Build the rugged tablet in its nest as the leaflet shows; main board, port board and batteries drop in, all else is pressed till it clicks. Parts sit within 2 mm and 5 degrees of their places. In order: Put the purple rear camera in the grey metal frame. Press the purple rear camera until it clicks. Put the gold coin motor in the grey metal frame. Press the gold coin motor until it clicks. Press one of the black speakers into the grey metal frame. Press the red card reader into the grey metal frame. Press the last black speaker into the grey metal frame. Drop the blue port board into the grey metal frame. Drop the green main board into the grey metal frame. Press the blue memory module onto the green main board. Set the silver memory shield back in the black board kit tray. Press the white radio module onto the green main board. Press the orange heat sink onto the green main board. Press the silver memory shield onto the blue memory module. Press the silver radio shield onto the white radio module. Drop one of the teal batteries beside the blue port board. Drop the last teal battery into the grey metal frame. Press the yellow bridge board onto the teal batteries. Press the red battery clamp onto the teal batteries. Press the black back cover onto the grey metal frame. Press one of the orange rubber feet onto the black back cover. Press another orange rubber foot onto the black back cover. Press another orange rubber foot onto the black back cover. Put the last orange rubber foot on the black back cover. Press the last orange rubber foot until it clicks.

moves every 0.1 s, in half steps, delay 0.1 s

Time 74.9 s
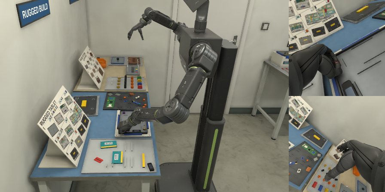C527 R489601679500600500400500495080t513490603i518589604m503589605r489590602l476588586e574588710 L476713548499595531600500502001t515471590i515453591m506463562r492466555l482468550e541636483

Lt501493497i502507496l501500498
Lm500500497l501500498
L502500499t500501502i499495503m500500502r500500502l500500501
Li498495503m500500503r500500502
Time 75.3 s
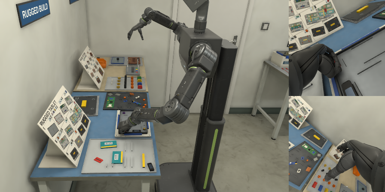C527 R489601679500600500400500495080t513490603i518589604m503589605r489590602l476588586e574588710 L476713548500595531600500502000t515467588i517457589m506463559r492466553l483467548e541636483

Lt499502502
Li499497501r500500501l500500501
Lt499502501
Lt499503501
L503500497t499505501i499496501
L503498497t499506502i499495502
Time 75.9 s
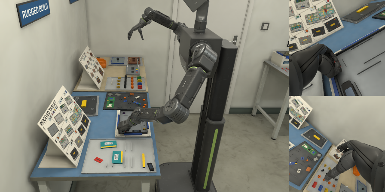C527 R489601679500600500400500495080t513490603i518589604m503589605r489590602l476588586e574588710 L476713548499595531600500502000t515468590i516453591m506463562r492466555l482467550e541636483

L503494497i499495501
L503488497i499496501
L503480497t500507501i499494500
L505466490500504500500t500510500i499492500
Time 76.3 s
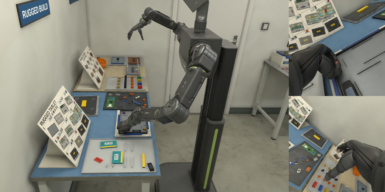C527 R489601679500600500400500495080t513490603i518589604m503589605r489590602l476588586e574588710 L476712548500595531600500502005t514473591i515448592m506463562r492466555l482467550e541636482

L511458475503510500500t499512499i498489499
L523456449504524499500t498514500i498486500
L535462421507538499500t499515506i499484506
L548474392509552498500t499511506
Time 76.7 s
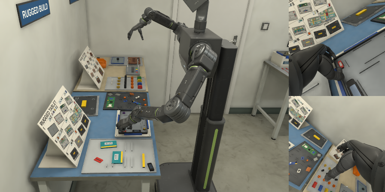C527 R489601679500600500400500495080t513490603i518589604m503589605r489590602l476588586e574589710 L478706544502595532600500496026t513487591i513434592m506463562r492466555l482467550e543629475

L557484376512560498500t500506504
L559492369512562498500t500503501
L556492364512558498500e435360479
L550492358509558498500e439384496
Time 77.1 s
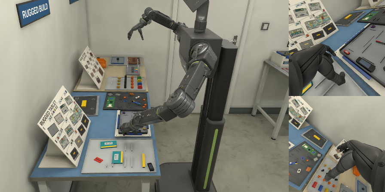C527 R489601679500600500400500495080t513490603i518589604m503589605r489590602l476588586e574589710 L487704528513593535593500464040t513496596i513425598m506463562r492466555l482467550e539610466

L555492354508562494500e462420501
L564496352508568491500e483460501
L571500351507572486500e500494500
L574502352507574486500e507522502
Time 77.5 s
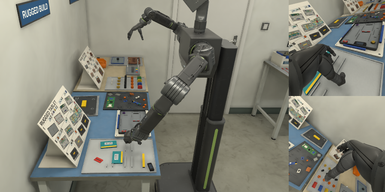C527 R489601679500600500400500495080t513490603i518589604m503589605r489590602l476588586e574588710 L494703507524591533578502438040t513496597i513425598m506463562r492466555l482467550e535601465

L575502353504572486500e511540504
L570502365502568487500e509552508
L564504378502562487500e504560517
L552504401501552489500e500558521
